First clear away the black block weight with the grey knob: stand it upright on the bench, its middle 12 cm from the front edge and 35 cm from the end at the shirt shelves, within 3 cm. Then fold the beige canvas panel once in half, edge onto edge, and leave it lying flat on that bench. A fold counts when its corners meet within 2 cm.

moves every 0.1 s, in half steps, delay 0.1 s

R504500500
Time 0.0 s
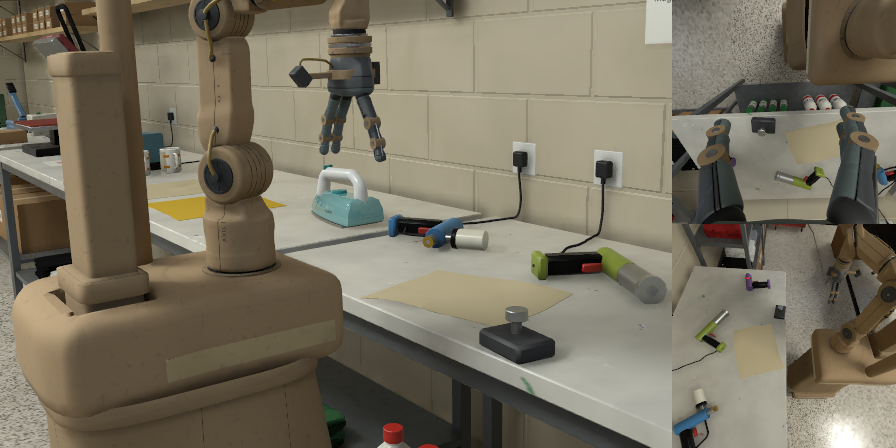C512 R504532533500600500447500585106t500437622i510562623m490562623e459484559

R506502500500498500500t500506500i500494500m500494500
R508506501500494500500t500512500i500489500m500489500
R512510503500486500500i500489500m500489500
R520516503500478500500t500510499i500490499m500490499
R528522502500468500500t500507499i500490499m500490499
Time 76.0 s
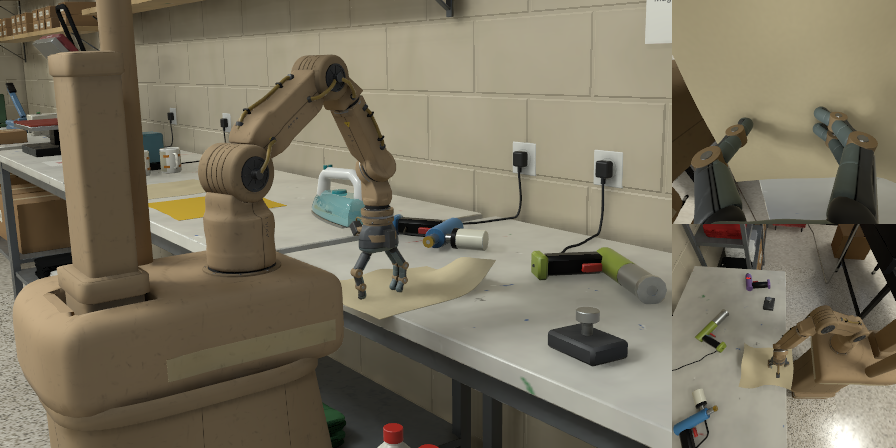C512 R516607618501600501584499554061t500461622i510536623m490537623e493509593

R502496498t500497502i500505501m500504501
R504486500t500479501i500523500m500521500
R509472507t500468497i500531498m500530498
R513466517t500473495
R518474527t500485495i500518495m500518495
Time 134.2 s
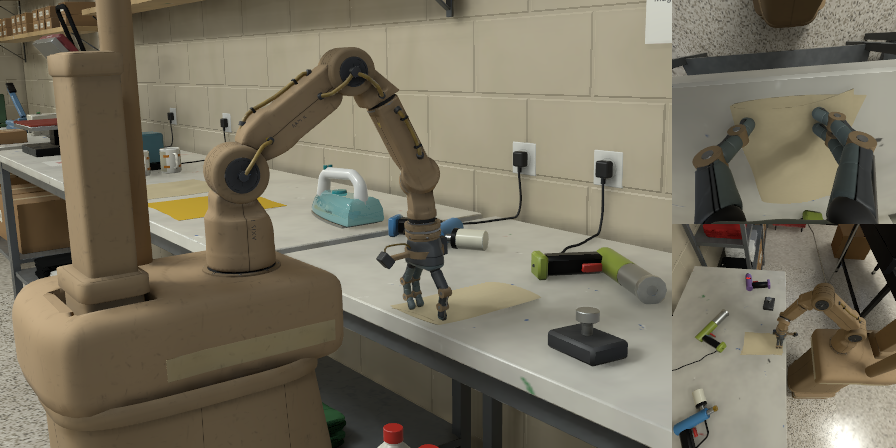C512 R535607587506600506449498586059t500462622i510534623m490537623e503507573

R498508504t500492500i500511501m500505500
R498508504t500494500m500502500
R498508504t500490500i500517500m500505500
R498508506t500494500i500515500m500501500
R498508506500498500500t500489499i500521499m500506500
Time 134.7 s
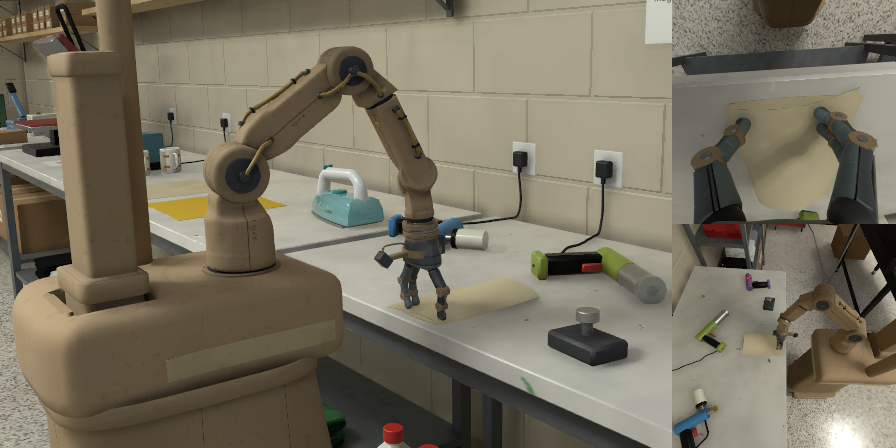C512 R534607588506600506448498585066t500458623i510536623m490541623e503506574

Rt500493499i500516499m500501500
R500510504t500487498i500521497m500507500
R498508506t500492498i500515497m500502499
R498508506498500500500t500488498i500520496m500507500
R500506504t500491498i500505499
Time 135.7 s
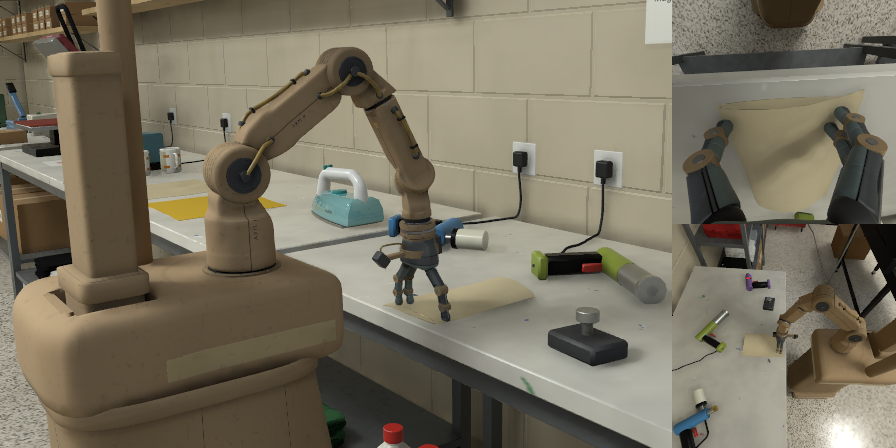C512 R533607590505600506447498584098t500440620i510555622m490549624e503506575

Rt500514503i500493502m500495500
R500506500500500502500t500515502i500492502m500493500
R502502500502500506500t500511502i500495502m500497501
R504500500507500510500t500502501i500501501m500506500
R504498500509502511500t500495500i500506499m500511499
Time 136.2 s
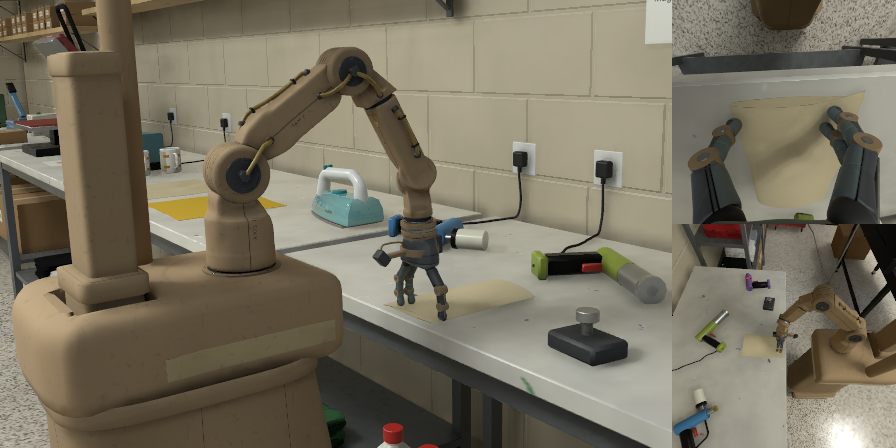C512 R533607590504600506446497584084t500449622i510550624m490544624e503506575

R506496502509506513500i500505499m500509499
R510494503511514513500t500491499i500506499m500509499
R512494505511520513500t500494499i500502500m500503500
R513496507509528509500t500490499i500507500m500507500
R515500511506534504500t500495499i500501500m500501500
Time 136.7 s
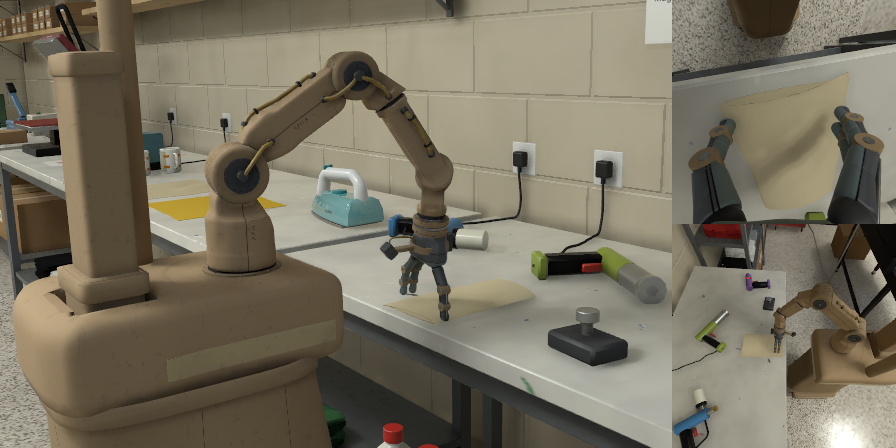C512 R535605591494599515458484589101t500441622i510557623m490557623e505508572

R517500513504534502500t500492498i500506500m500506500
R519502511504534502500t500495498i500502500m500502500
R519502511504536500500t500492496i500508497m500508497
R521502509504536500500t500498499i500502499m500502499
R521502509504536500500t500495496i500507496m500507496
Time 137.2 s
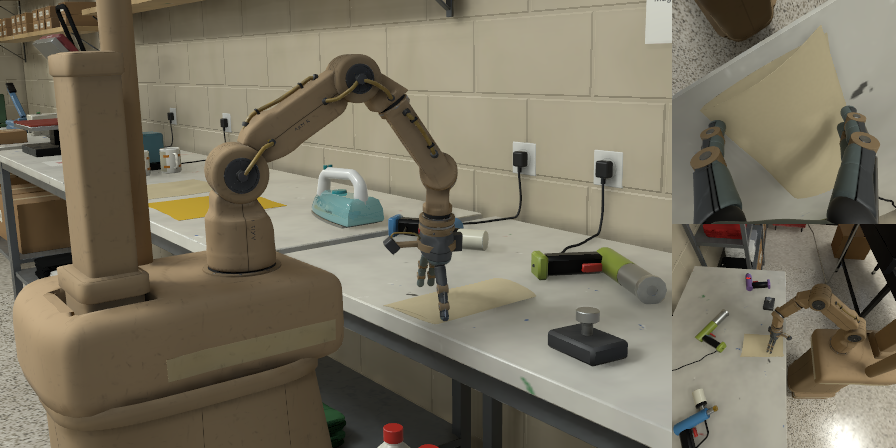C512 R539604594499598519490481598106t500431619i510564622m490564622e506509572

R523502506504534500500t500501500i500501499m500501499
R525504506504534500500t500497497i500506496m500506496
R524504504504536500500t500504502i500499500m500499500
R524504502502534500500t500501500i500505497m500505497
R526504502502534500500t500504502m500503498
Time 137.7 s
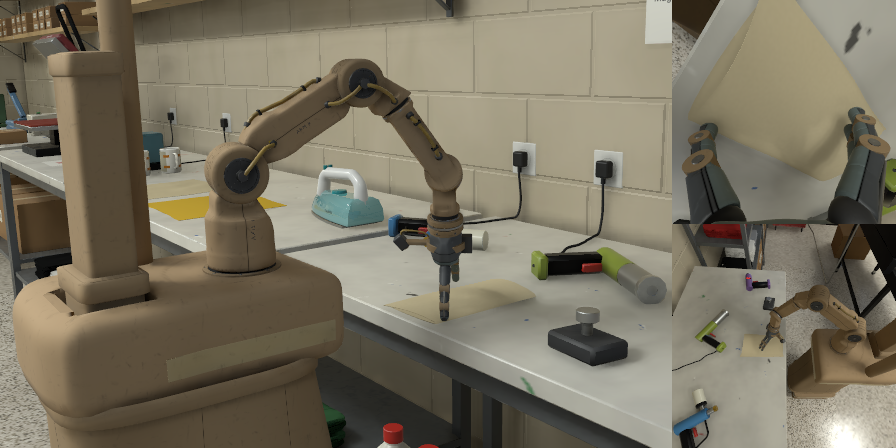C512 R544605596505598521520479596106t500426615i510569619m490569619e507511573

R528506502504534500500t500499498i500509494m500509494
R528506500504534498500t500500499
R528508498502534498500t500495496i500511493m500511493
R528508494502534500500t500498499i500506496m500506496
R529508492500534500500t500493495i500509494m500509494
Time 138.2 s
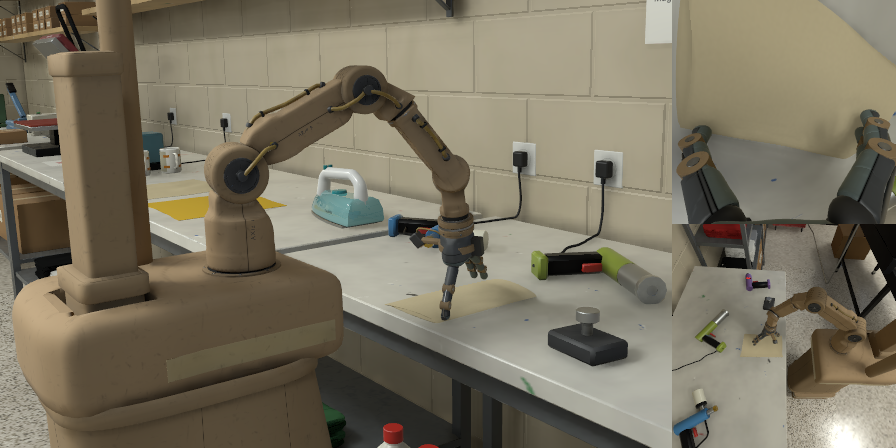C512 R552606596512598518553479582106t500421611i510579613m490579613e508514573

R529510490500534500500t500497497i500504497m500504497
R527512488500534500500t500491493i500509493m500509493
R525510486498532502500t500491492i500508493m500508493
R515508491498518500500t500492493
Rt500493492
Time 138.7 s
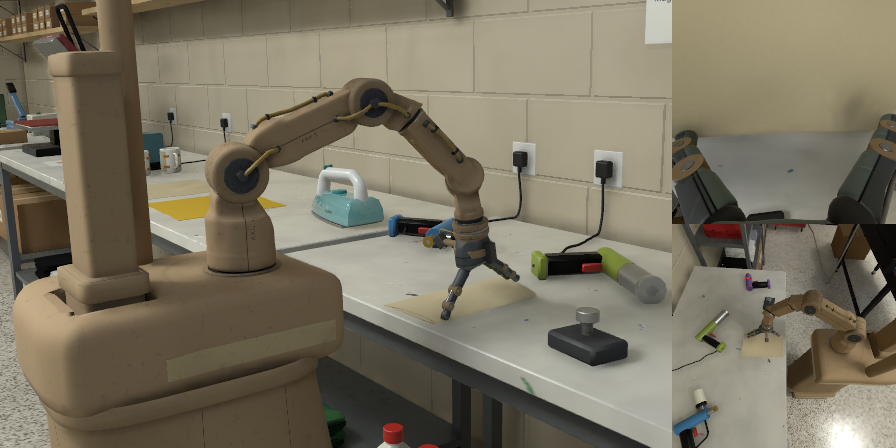C512 R559608593514598511576482562106t500412604i510590604m490590605e511518574

R502502498502500498500
Rt500494492
R502502500
R502506502498498502500t500493491
R502512504494496506500t500493491
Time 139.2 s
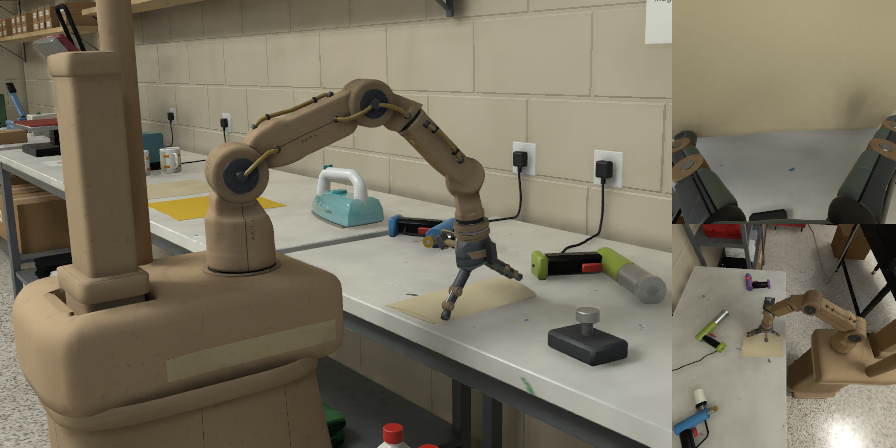C512 R559608592514598511577483562106t500412604i510592603m490592603e511519574

R504512504495498508500t500493491
R504512500495500508500t500493492
R504512498494500506500t500492491
R504512498494500504500
R502510498494500504500
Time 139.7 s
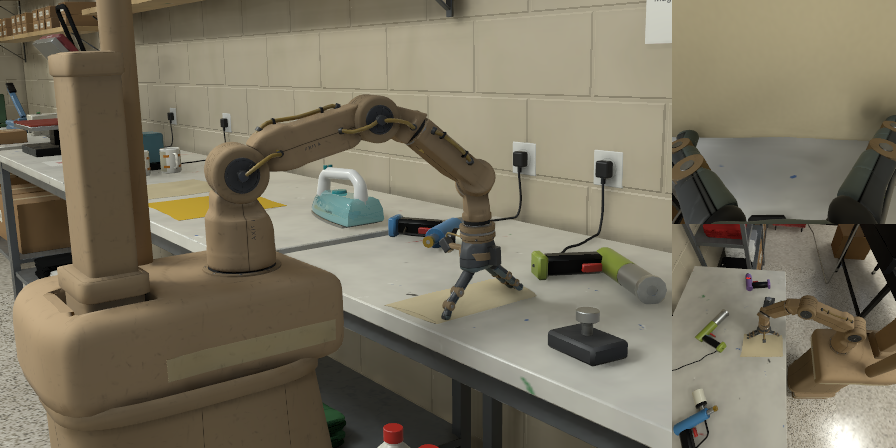C512 R559610593505600504577494563106t500413605i510592603m490592603e513525575

R502510500496500504500
R502510500498498504500
R502510500498498502500t500492491
hold
hold
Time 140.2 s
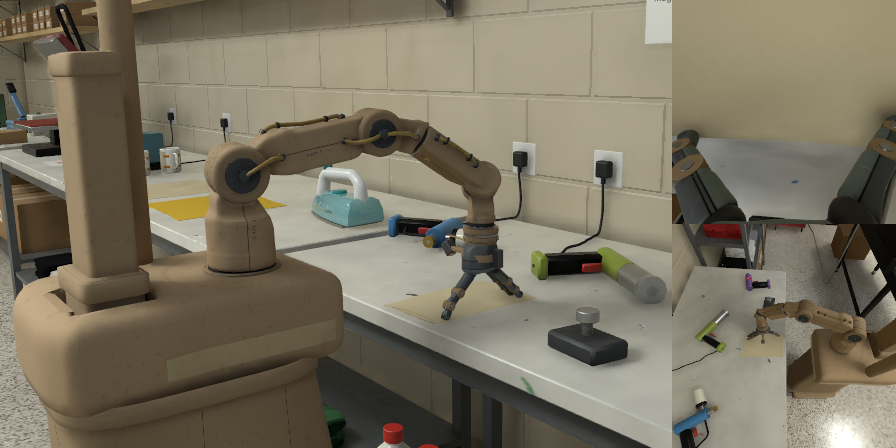C512 R558612592500600499577501563106t500414605i510592603m490592603e514531577

Ri500499500
R504504500
R504502500t500492491
Rt500492492
R502500500
R502500500502500500500
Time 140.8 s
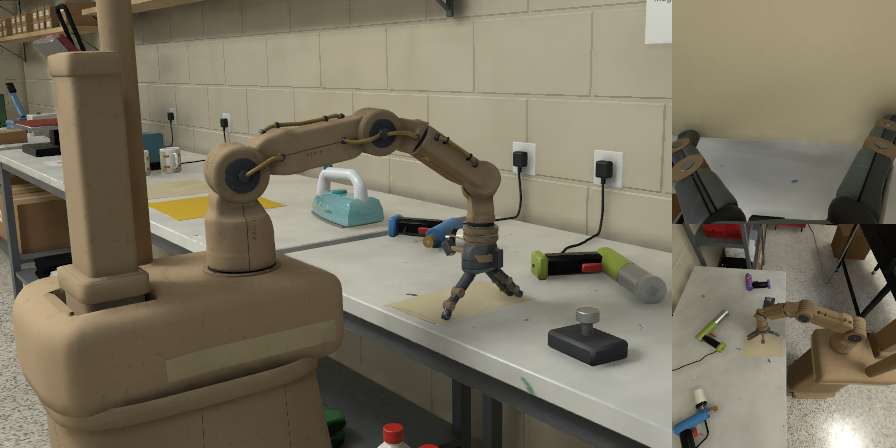C512 R558611592500600499577500563106t500414605i510590604m490592603e514530577

hold
R502498498i500502497
R502496498i500503496
R500496500i500503497
R500496502t500494495
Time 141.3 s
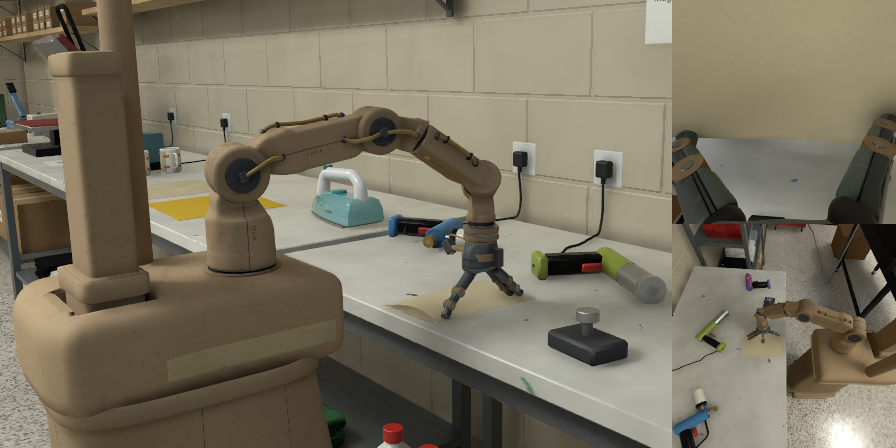C512 R559611592500600500578500563106t500413604i510589606m490592603e514530576

R500496502t500495497
R498496502t500497498
R498494502
R498494504
R496494504
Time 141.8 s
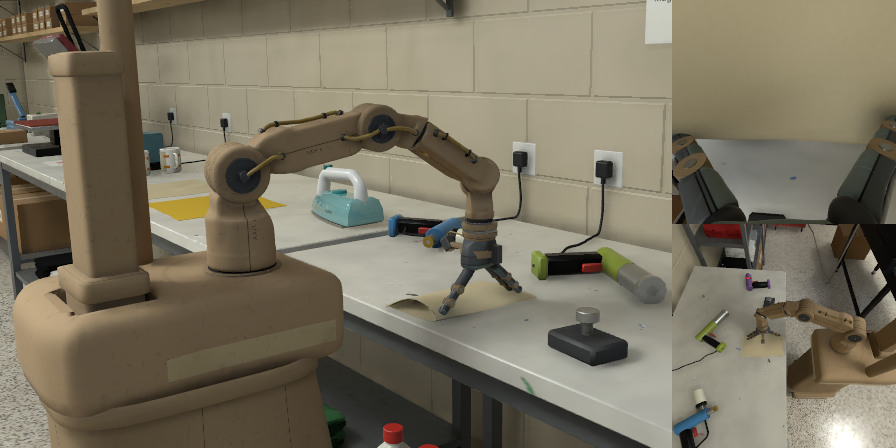C512 R558609593500600500577500563106t500409602i510591603m490592603e513529577

R496492504
hold
hold
hold
R500498498504502496500t500502502i500499501m500499501
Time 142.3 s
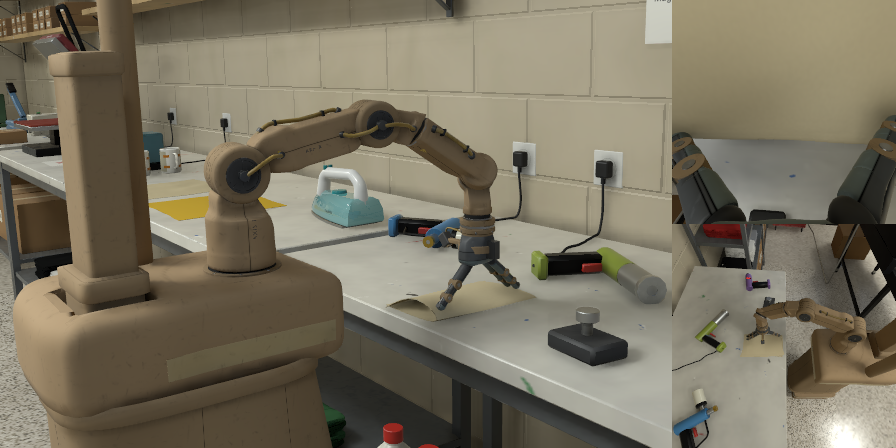C512 R557608594500600500577500563106t500409602i510592603m490592603e513527577

R500496498507504491500t500503503m500497503
R496496496509504489500t500501501m500498502
R494496494507504491500t500504503i500496504m500495505
R494496494505504492500i500496504m500495504
R494498494506502494500t500506504i500493505m500492505
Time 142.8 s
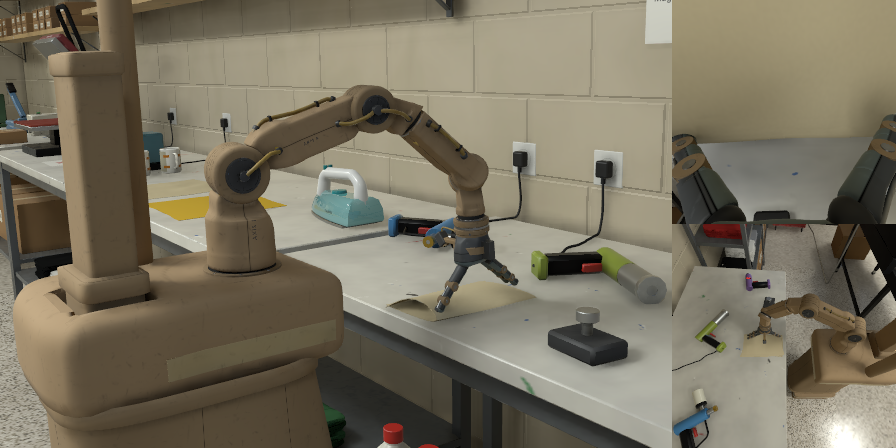C512 R557607594507600506579491561106t500411604i510590605m490589605e511521576

R493498492504502496500t500509507i500490507m500490506
R493496492504502496500t500509508i500490506m500495503
R493496492t500508507i500490507m500495504
R493496492t500509507i500495504m500495504
R493498492t500506504i500495504
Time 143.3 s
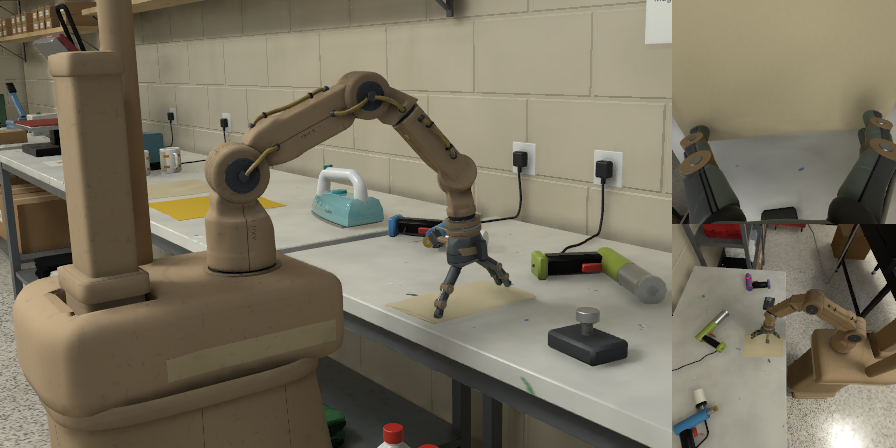C512 R555606593513599509579484559106t500420612i510579613m490579612e509516574

R496498494t500507505i500494504m500493505
R496500494498502502500t500507504i500493504m500494504
R495500492498502504500t500507504i500493504m500492505
R495502492496502506500t500507504i500494504
R496504494494502506500t500507504i500495503m500492504
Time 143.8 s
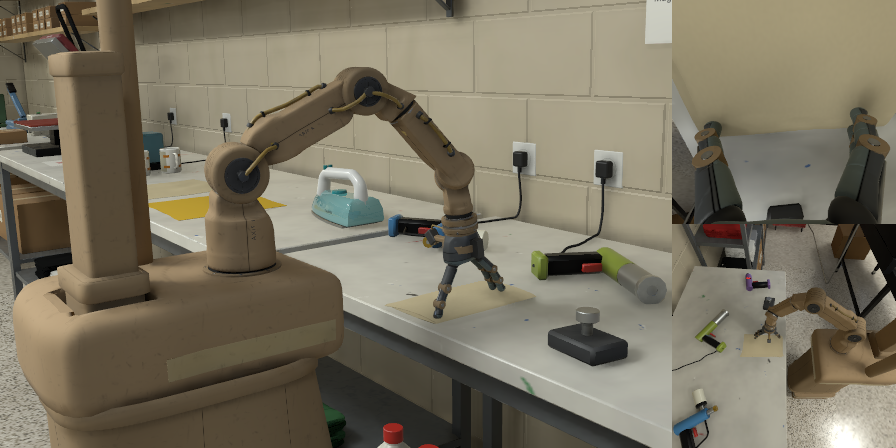C512 R553605591511599508580486558106t500429618i510570619m490572618e509514574

R498506496495502508500t500503502i500494503m500495503
R500510496495502508500t500503502i500493502m500495503
R500510498494500506500t500503501m500496501
R500512500496500504500t500502501i500498501m500498501
R502512500t500510503i500494502m500492502
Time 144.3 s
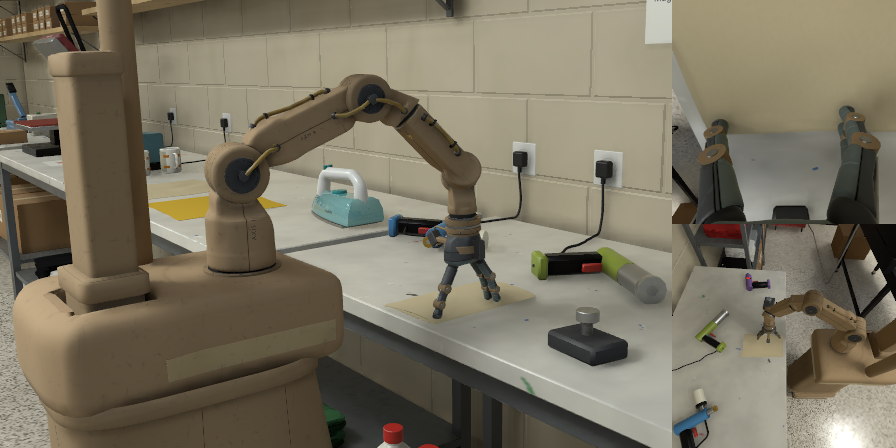C512 R551606590503600502582496558106t500435622i510560623m490563623e510517575

R504512502500500500500t500501500i500504499m500502499
R506512502502500500500m500503499
R508512503t500499500i500505498m500506498
R510512505t500498499i500507497m500506498
R510512505t500501501i500505498m500501499
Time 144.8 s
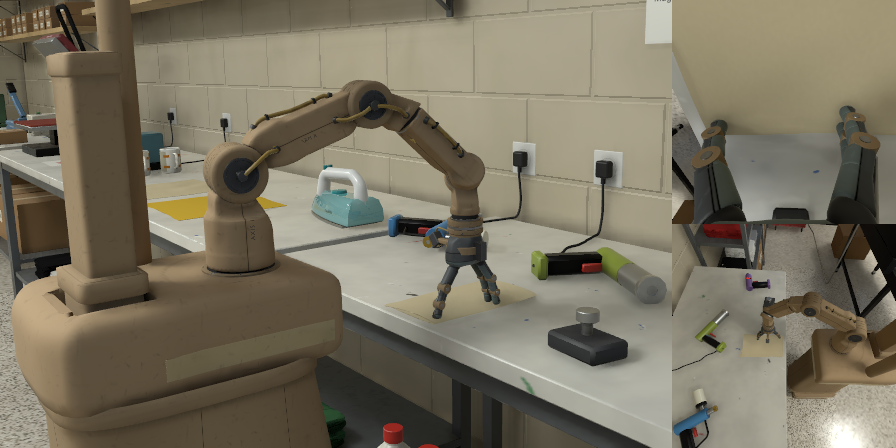C512 R552607590501600501582498557106t500433620i510562623m490563623e511520575

R510514503t500498498i500510495m500505497
R510514503500502500500t500503502i500506498m500500499
R510516503t500499498i500512493m500506496
R510516505t500503501i500508496m500501500
R510516505t500499498i500511492m500506497
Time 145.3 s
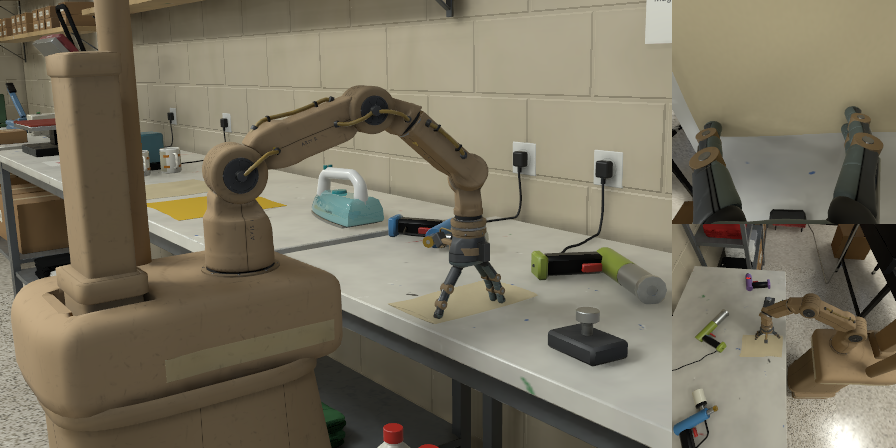C512 R553608591501600501582498557106t500428618i510568621m490567620e512522576

R510516503t500502501i500504497m500503499
R510516505500502500500t500496497i500504497m500510494
R510518505t500496497m500511493
R510518503t500492493i500505496m500516488
R508516503t500496497i500502498m500512491
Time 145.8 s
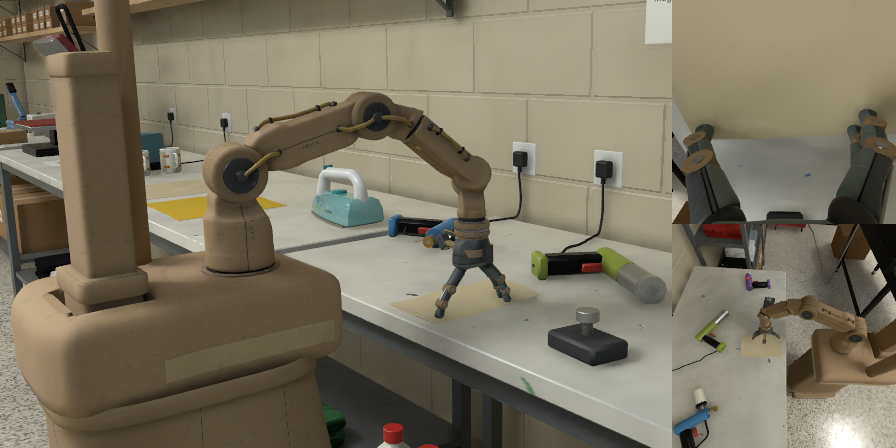C512 R555609592502600501583498556106t500422613i510576615m490573617e512525576

R508516503t500493494i500507495m500512491
R506514504t500494495i500507496m500504497
R508516503t500492492i500511492m500506496
R508514503m500502499
R506512502t500492492i500509491m500507495
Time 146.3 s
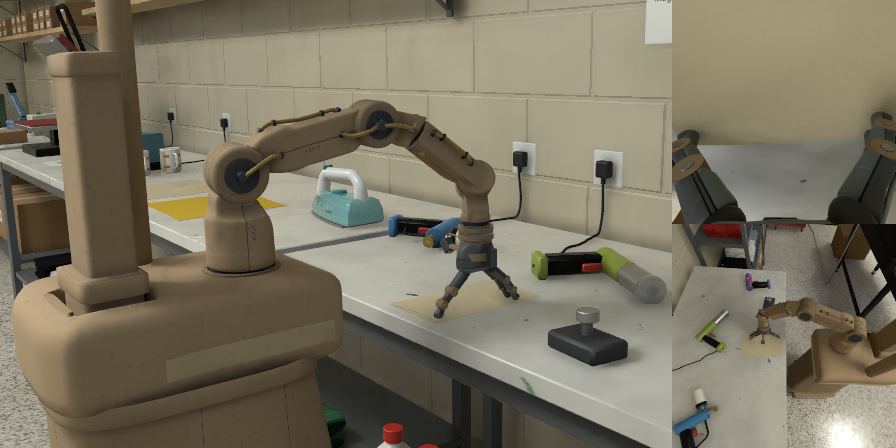C512 R557611593501600501583498556106t500413605i510586608m490584609e513528577

R508514503i500504497
R510514503t500490488i500506494m500507492
R510514503502502498500t500491488i500501499m500507493
Rt500491487m500504495
Rm500500499
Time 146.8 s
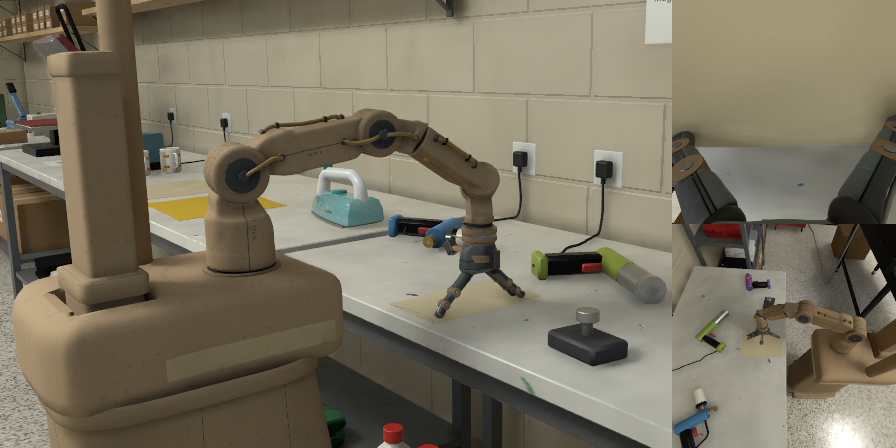C512 R558612594499600500583501555106t500411603i510592602m490593601e514531577

Rm500500499
hold
Rm500501499
hold
Rt500490487
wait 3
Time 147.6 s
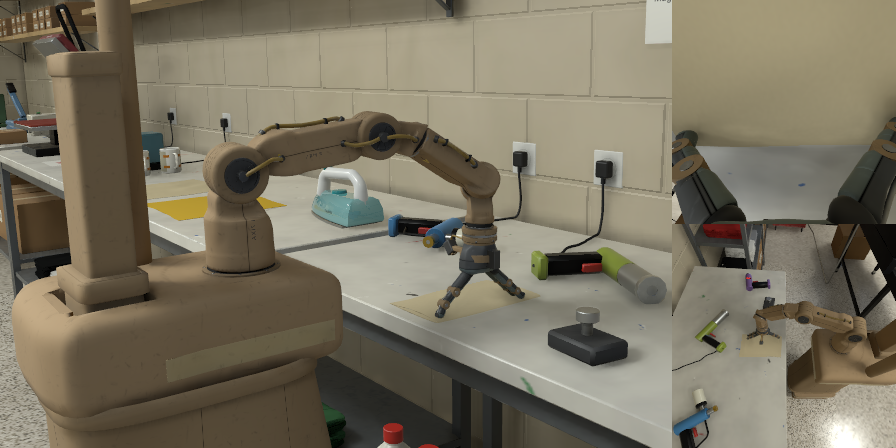C512 R558612593499600499583502555106t500413604i510593601m490593601e514532577

R510510503t500490487
R510506503
R510504503t500490488
hold
R508504501
R506502502
R506500502
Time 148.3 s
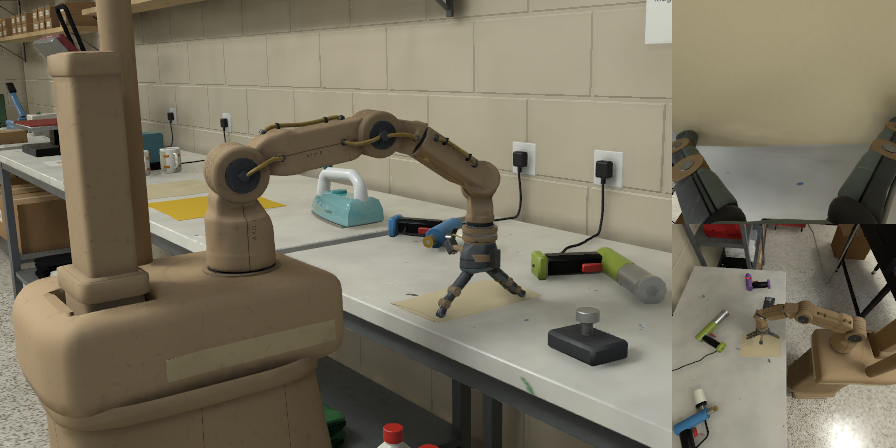C512 R558611594500600500583501555106t500413605i510593601m490593601e514531577

Rt500490488
R504500500
Rt500490488
R502498500
hold
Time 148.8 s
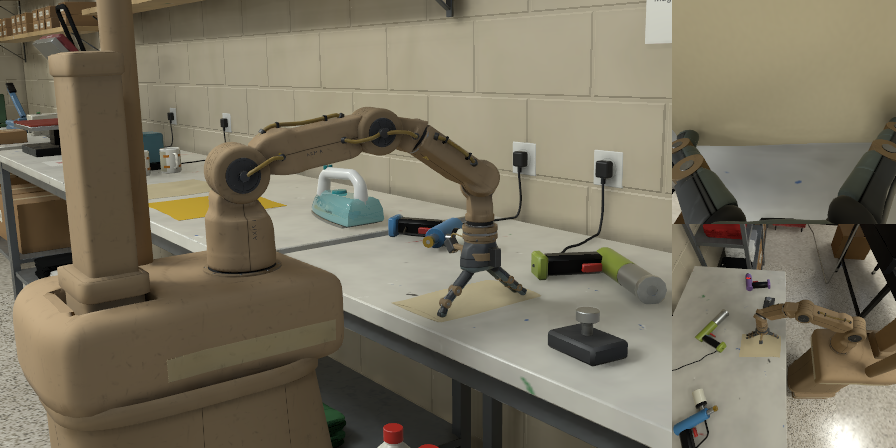C512 R558611594501600501583499555106t500414605i510593601m490593601e514530577

R502496498t500491492
R502494498t500493494
R502494500t500495496
R502494500t500499499
R502494498
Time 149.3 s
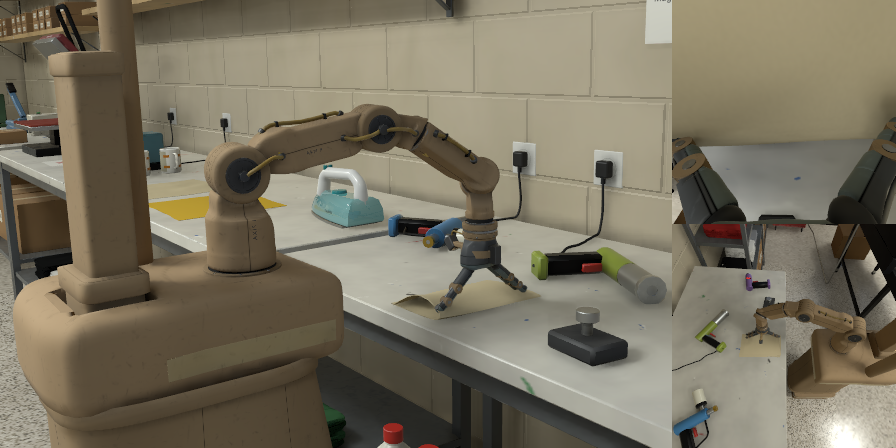C512 R559610594501600501583498555106t500407600i510593601m490593601e513529577

R500494498
hold
hold
hold
R502498498
R502494498
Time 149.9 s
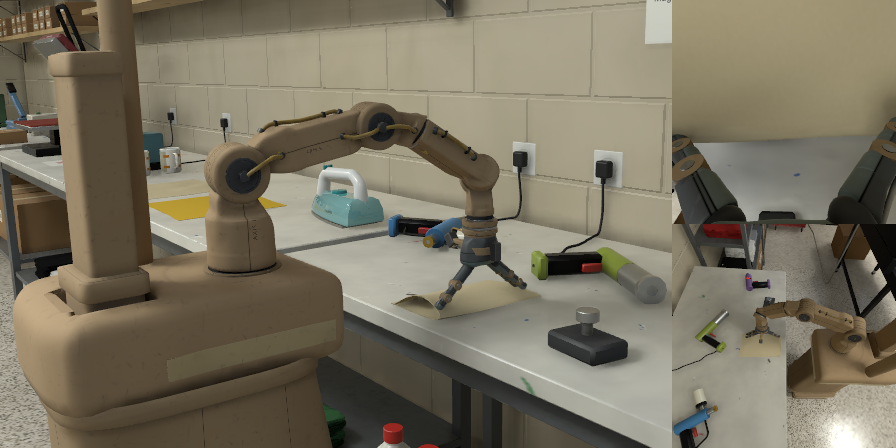C512 R559608594501600501583498555106t500407600i510593601m490593601e513528577

R504494498
R504494498
R502494498
R502492498
R504492498
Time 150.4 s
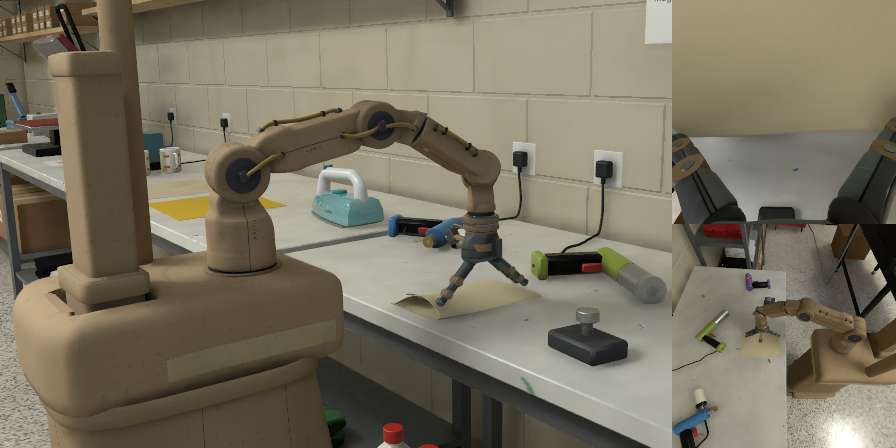C512 R559607594501600501583498555106t500407600i510593601m490593601e513527577

R504494498
R502496498
R502496498
hold
hold
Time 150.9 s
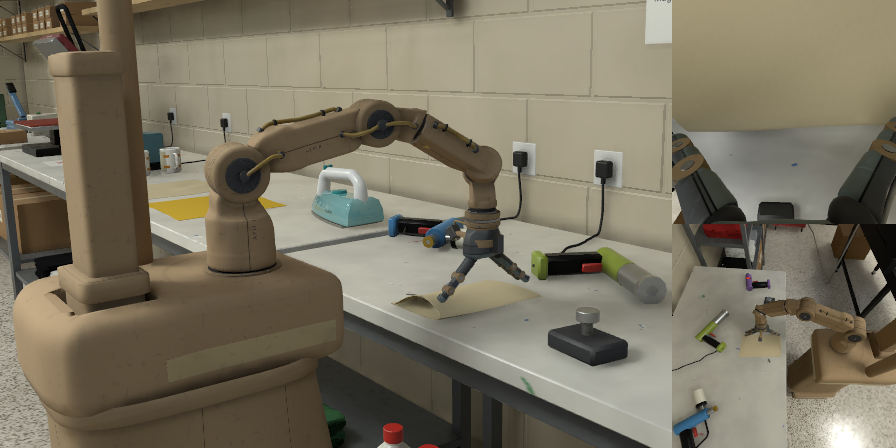C512 R560605594501600501583498555106t500407600i510593601m490593601e513527576

hold
R498488502
R496476506
R489464515502500502500
R482458525506500506500
R471460540513500509500
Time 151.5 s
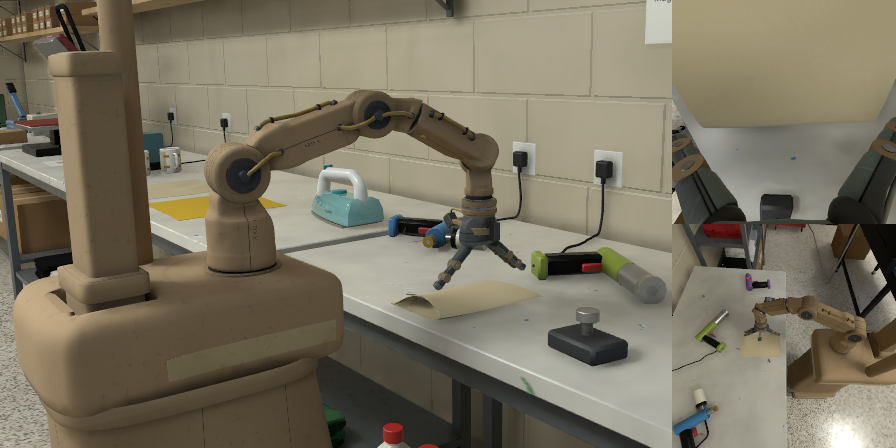C512 R558599596500600502583498555106t500407600i510593601m490593601e512523577

R462464553517502513500
R458468555519502517500
R462474551519502515500
R471482536515502511500
R481488521509500507500
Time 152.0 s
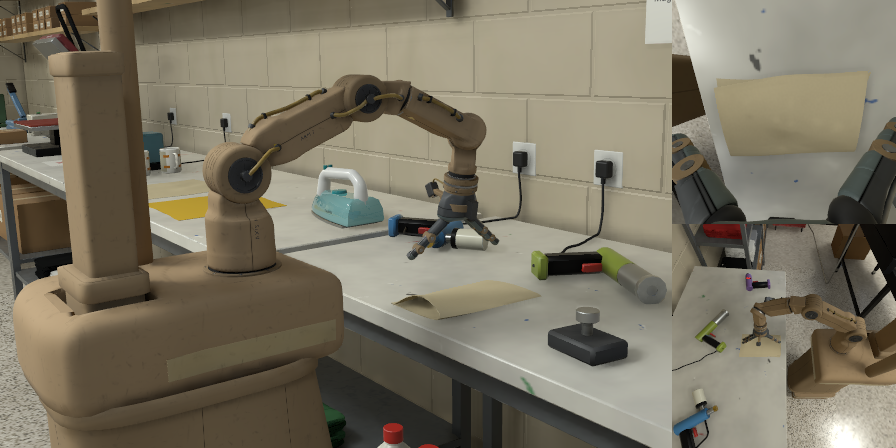C512 R548590610490598516584499554106t500407600i510593601m490593601e508517579

R493494511
R498498502502500502500
hold
R502500498
hold
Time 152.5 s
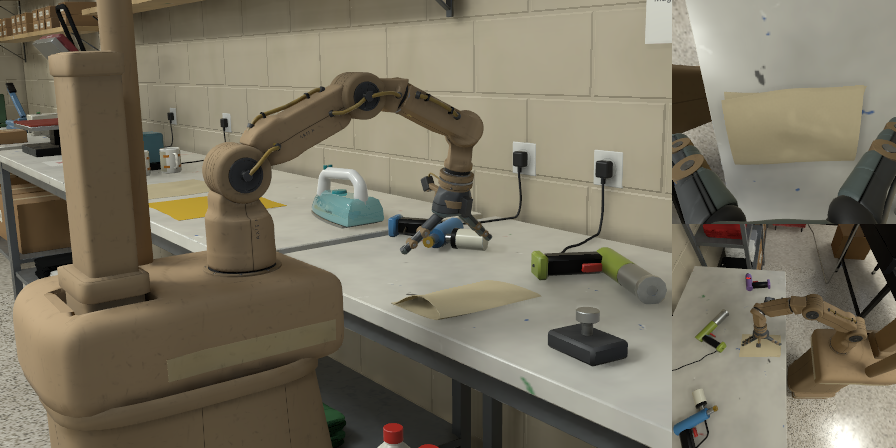C512 R546589613487597520584500554106t500407600i510593601m490593601e507516580

Rt500503503i500497503m500498503
R500500496500496500500t500509508i500491508m500492508
R499500492500490500500t500511510i500487510m500487510
R497500488498482498500t500509507i500487509m500488509
R495500486498474496500i500487509m500489508
R495500484498470494500i500488508m500489507
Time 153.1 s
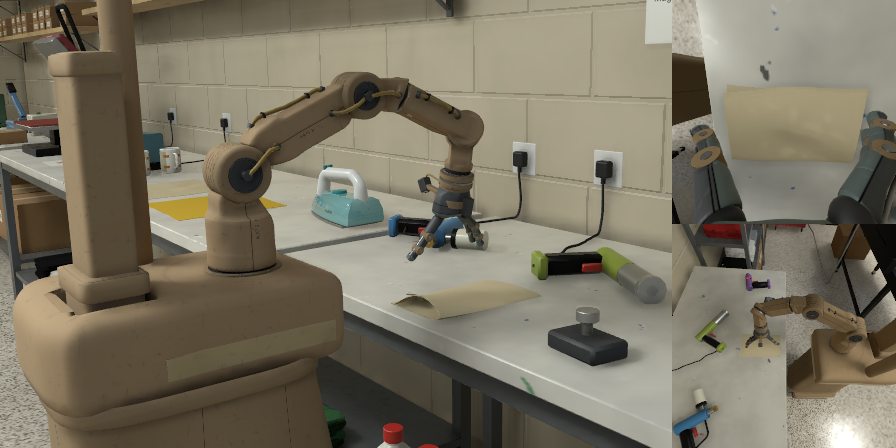C512 R545589611486597518578500562106t500422614i510580612m490580612e507516580

R495500482496468494500t500489490i500488508m500490507
R493502482496468496500t500486487i500488507m500488507
R495502482496468496500i500489505m500488506
R495500480496468496500i500489503m500488504
R495500480496470494500i500490501m500489502
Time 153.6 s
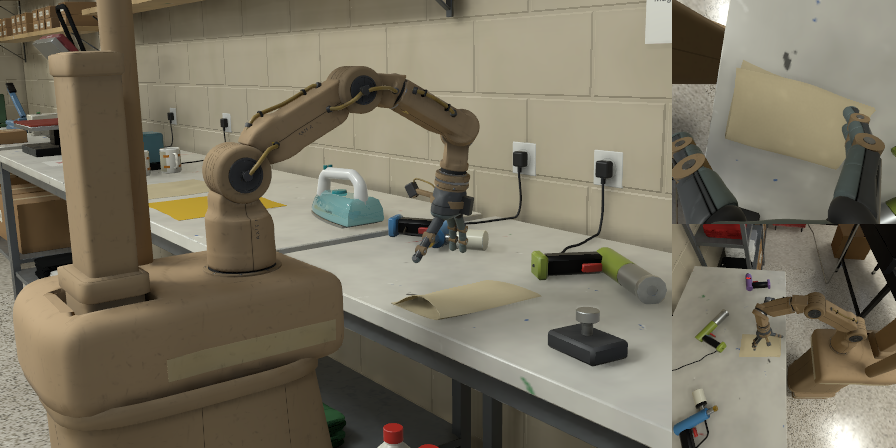C512 R543589607487599510555499583106t500408601i510563622m490565621e506514579

R493502482498470494500i500488501m500490501
R493502482498468496500i500488500m500488500
R495502482498468496500i500489500m500487500
R495504482498468494500t500506506i500495501m500494502
R493506482500468494500t500502502i500499500m500498500
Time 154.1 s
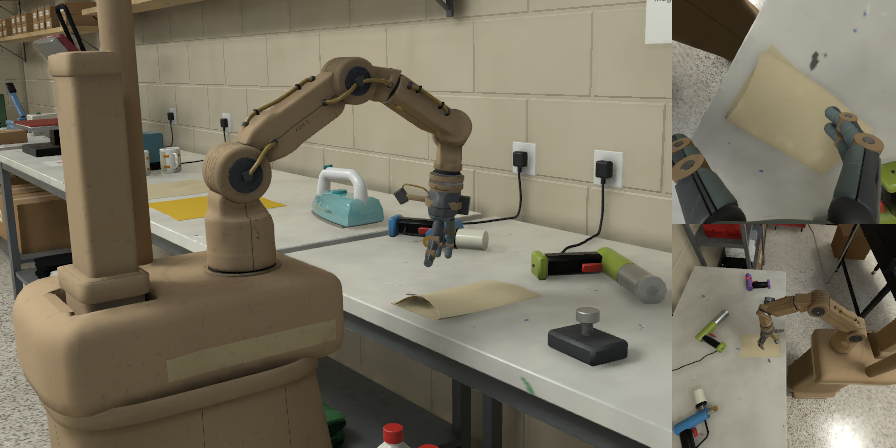C512 R541589602489599505531499595106t500407600i510547623m490549623e504510579

R493508484502468494500t500507506i500498500m500497500
R495510484502470494500t500510508m500497499
R495510482502470496500t500511509m500497500
R495510482502468496500t500509507
R495510484504468494500
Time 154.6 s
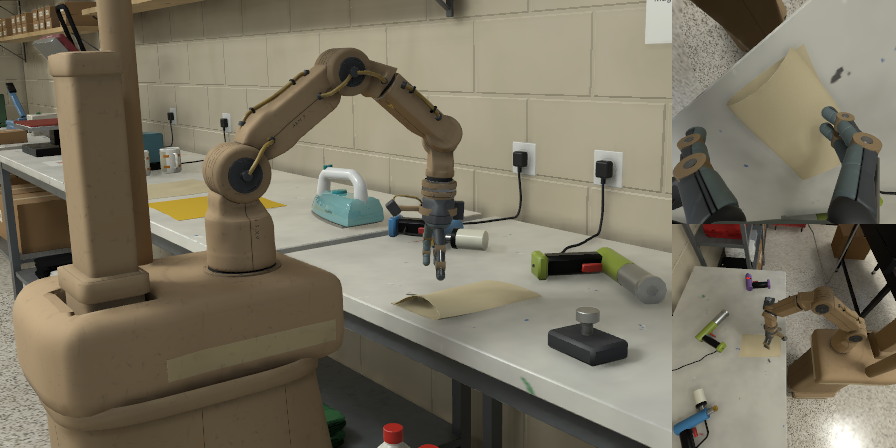C512 R539592597494600503497496600106t500419611i510544623m490544623e502507577

R495510484504470494500t500502501
R495510482502470494500t500505504
R495510482502468494500t500510507
R495510484504468496500t500515509
R495510484504470496500t500517507
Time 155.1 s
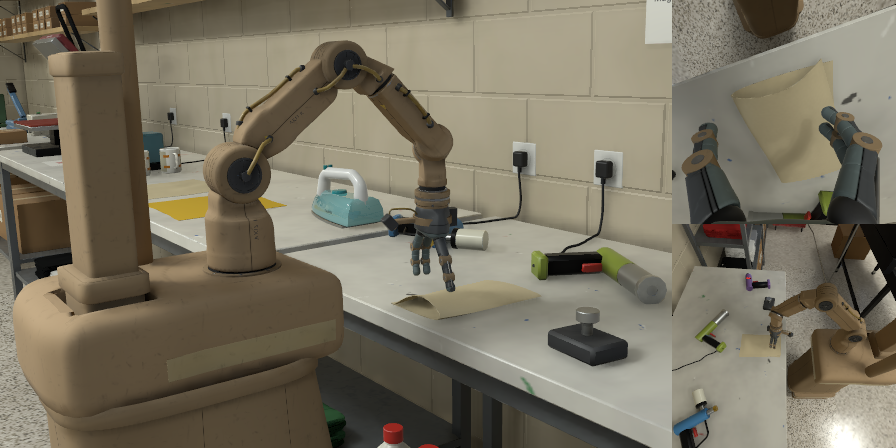C512 R537595593499600505467495594101t500428617i510544623m490543623e501504575

R495510484502474494500t500518504
R495508488502480496500t500515501
R497504492500486498500t500513500
Rt500509501i500495500m500495500
Rt500517501i500485500m500485500
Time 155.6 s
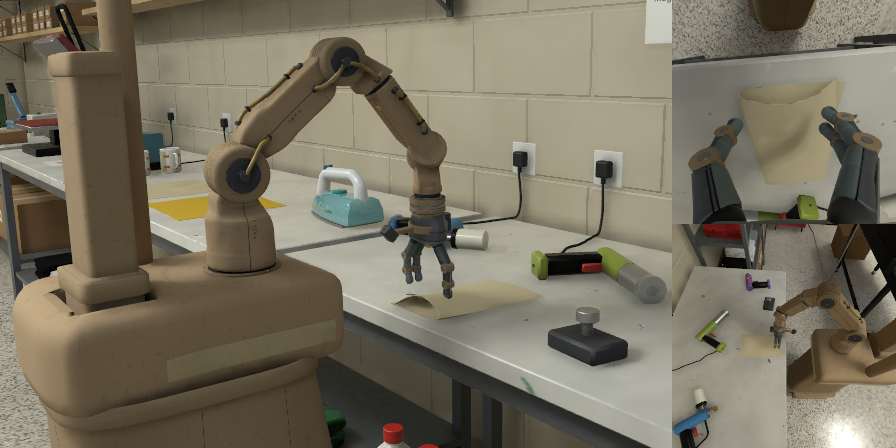C512 R536597590502600507448495586078t500451623i510544623m490543623e500503573

Rt500501500i500501500m500501500
Rt500500499i500504500
R502502500502500500500i500507500m500508500
R502508498504500502500t500499499
R502514498506500504500
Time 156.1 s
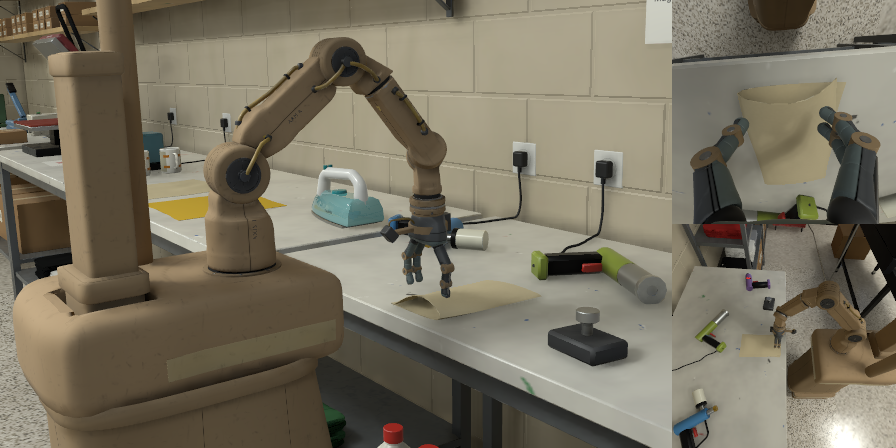C512 R536597591502600508448494585072t500456623i510542623m490542624e500503573

R502516498506500506500
R500516500506500504500t500502500i500498500m500498500
R500518502504500502500t500505500m500499500
R498518502502500502500t500509500i500495500m500495500
R498518502t500503500i500497500m500497500
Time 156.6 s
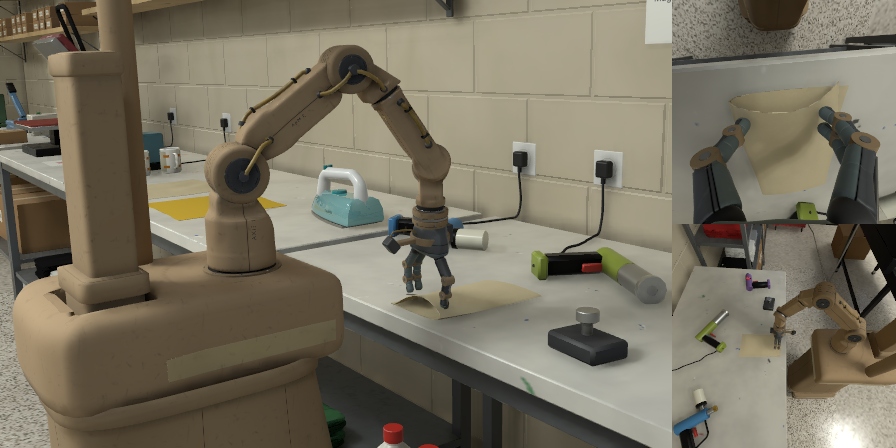C512 R536602591498599513449488585068t500459622i510541623m490542624e503506572

R498518504t500504500i500495500m500496500
R498516504498498498500t500497500i500499500m500499500
R498514502494498496500t500501500i500497500m500497500
R498512500492500495500t500510499i500491499m500490499
R500510502492500495500t500496500i500503500m500502500
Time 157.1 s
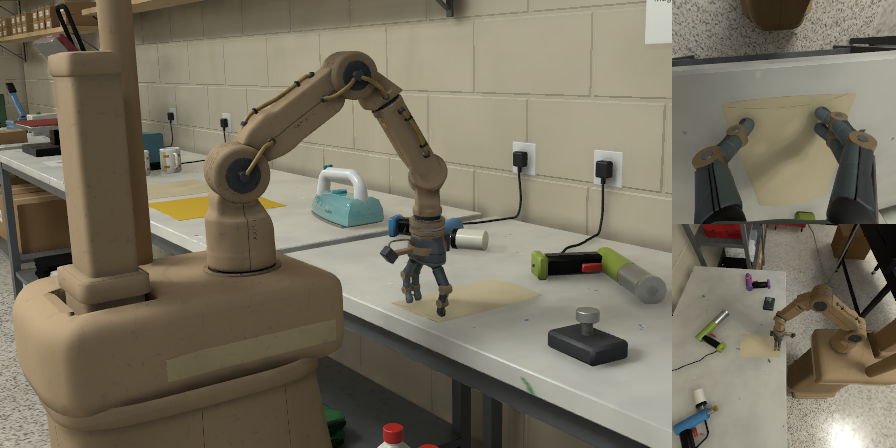C512 R535606592500600509448492585061t500462622i510537623m490538624e504508574

R500510504494500496500
R498508504t500496500i500504500m500503500
R498506504t500491500i500508500m500506500
R500506504t500494500i500507500m500501499
R500506504500502502500t500488500i500514500m500507500
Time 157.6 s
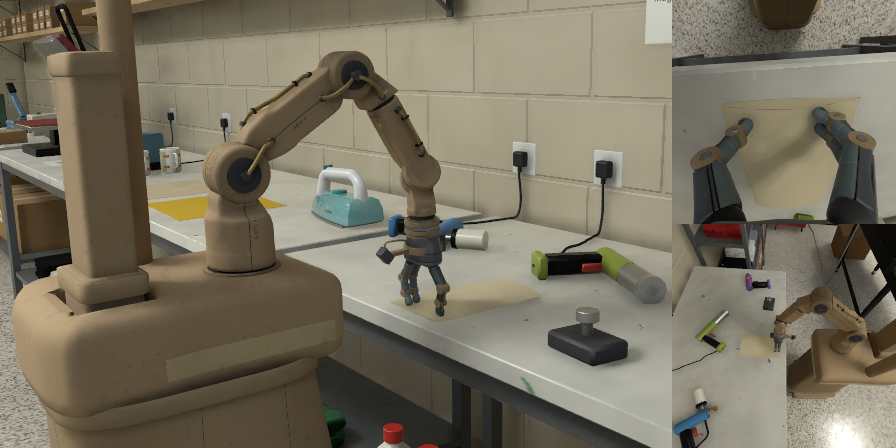C512 R534607593503600505448497585063t500460622i510535623m490539623e503508577

R500506504t500493501i500510500m500501500
R498506504t500487500i500516499m500506500
R500506504t500487499i500514499m500505500
Rt500488499i500505500
Ri500498500
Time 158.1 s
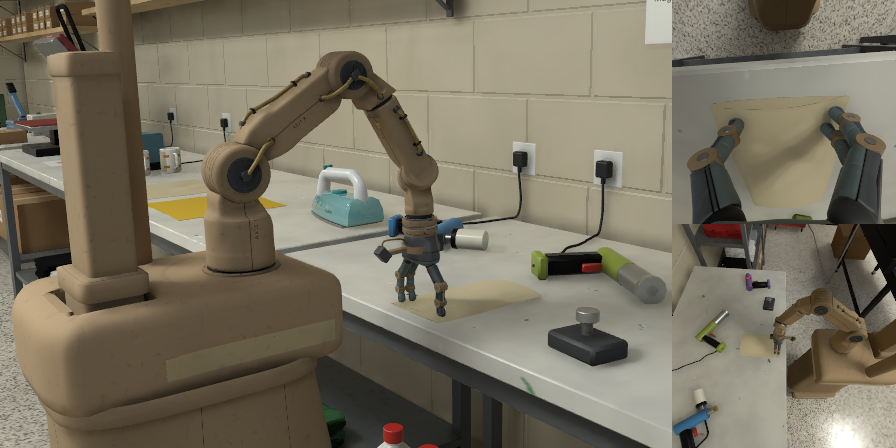C512 R534607594503600504448498586082t500451622i510551623m490545623e503508578

R502506498t500496499i500495500
Rt500499500
Rt500501500
R502502498500500500500t500507502i500497501m500498500
Rt500512502i500494501m500495500
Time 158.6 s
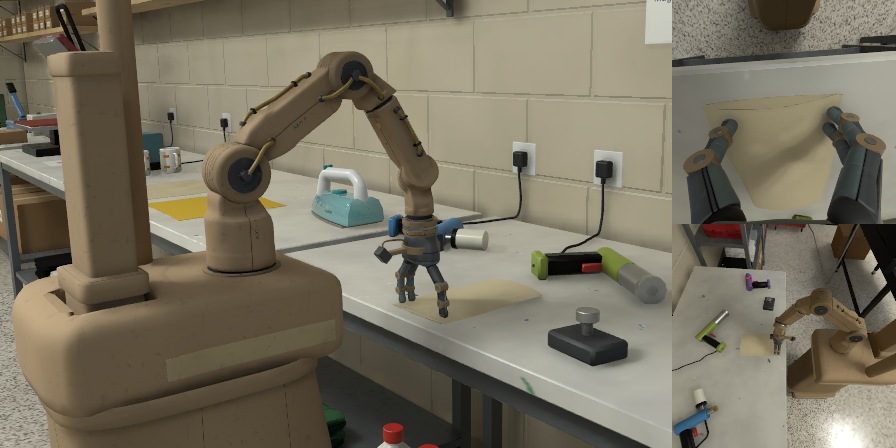C512 R534607594503600504448498586089t500445621i510549623m490547623e503508578

R502500500498500500500t500516502i500491502m500492501
R502500500498500498500i500491501
R502500500498500498500m500496500
R502500500498500498500t500502500i500495500m500499500
R502500500496500498500t500499499
